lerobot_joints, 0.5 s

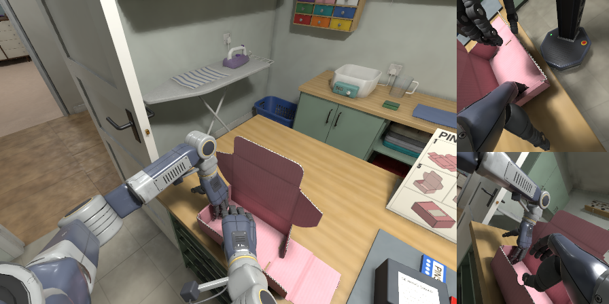R joints -12 1 -47 113 -45 -56 49, 401 96 971, 52 26 -82, 79 22 57, 41, tips 15 19 124, 21 75 125, 4 75 125, -12 76 122, -28 77 109. L joints 32 60 -68 69 64 -96 -85, 519 202 893, 19 40 -89, 38 81 45, 96, tips 15 12 123, 21 -103 124, 4 -105 125, -12 -107 121, -26 -94 107. Torso joints 617. Base. Head 14 40. Camera 112 20 1488, 74 19 -65, 24 -97 0
{"right_j1.pos": -11.9, "right_j2.pos": 0.7, "right_j3.pos": -47.3, "right_j4.pos": 112.7, "right_j5.pos": -45.2, "right_j6.pos": -55.9, "right_j7.pos": 49.2, "right_grip.pos": 43, "right_thumb_x.pos": 15.2, "right_thumb_y.pos": 18.5, "right_thumb_z.pos": 124.2, "right_index_x.pos": 21.0, "right_index_y.pos": 74.8, "right_index_z.pos": 125.4, "right_middle_x.pos": 4.0, "right_middle_y.pos": 74.8, "right_middle_z.pos": 125.1, "right_ring_x.pos": -12.1, "right_ring_y.pos": 75.5, "right_ring_z.pos": 121.7, "right_little_x.pos": -27.9, "right_little_y.pos": 77.5, "right_little_z.pos": 109.3, "left_j1.pos": 32.2, "left_j2.pos": 59.5, "left_j3.pos": -67.9, "left_j4.pos": 69.4, "left_j5.pos": 64.2, "left_j6.pos": -96.4, "left_j7.pos": -85.2, "left_grip.pos": 100, "left_thumb_x.pos": 14.8, "left_thumb_y.pos": 12.3, "left_thumb_z.pos": 123.0, "left_index_x.pos": 21.0, "left_index_y.pos": -103.5, "left_index_z.pos": 124.5, "left_middle_x.pos": 3.9, "left_middle_y.pos": -105.0, "left_middle_z.pos": 125.5, "left_ring_x.pos": -12.1, "left_ring_y.pos": -106.5, "left_ring_z.pos": 121.2, "left_little_x.pos": -26.3, "left_little_y.pos": -93.5, "left_little_z.pos": 106.8, "t1.pos": 617.3, "forward.pos": 0.0, "left.pos": 0.0, "turn_left.pos": 0.0, "pan.pos": 14.0, "tilt.pos": 40.2}

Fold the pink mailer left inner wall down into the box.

{"right_j1.pos": -29.2, "right_j2.pos": 18.4, "right_j3.pos": -51.8, "right_j4.pos": 93.7, "right_j5.pos": -59.1, "right_j6.pos": -79.6, "right_j7.pos": 90.2, "right_grip.pos": 43, "right_thumb_x.pos": 15.3, "right_thumb_y.pos": 18.6, "right_thumb_z.pos": 124.2, "right_index_x.pos": 21.3, "right_index_y.pos": 75.3, "right_index_z.pos": 125.3, "right_middle_x.pos": 4.0, "right_middle_y.pos": 74.9, "right_middle_z.pos": 125.1, "right_ring_x.pos": -12.1, "right_ring_y.pos": 75.6, "right_ring_z.pos": 121.7, "right_little_x.pos": -27.9, "right_little_y.pos": 77.6, "right_little_z.pos": 109.3, "left_j1.pos": 32.0, "left_j2.pos": 59.3, "left_j3.pos": -68.9, "left_j4.pos": 68.8, "left_j5.pos": 62.6, "left_j6.pos": -95.7, "left_j7.pos": -84.7, "left_grip.pos": 100, "left_thumb_x.pos": 14.9, "left_thumb_y.pos": 11.9, "left_thumb_z.pos": 123.7, "left_index_x.pos": 20.2, "left_index_y.pos": -91.0, "left_index_z.pos": 127.7, "left_middle_x.pos": 1.9, "left_middle_y.pos": -115.0, "left_middle_z.pos": 124.5, "left_ring_x.pos": -12.0, "left_ring_y.pos": -106.6, "left_ring_z.pos": 121.1, "left_little_x.pos": -25.4, "left_little_y.pos": -91.6, "left_little_z.pos": 106.8, "t1.pos": 616.8, "forward.pos": 0.0, "left.pos": 0.0, "turn_left.pos": 0.0, "pan.pos": 14.0, "tilt.pos": 40.2}
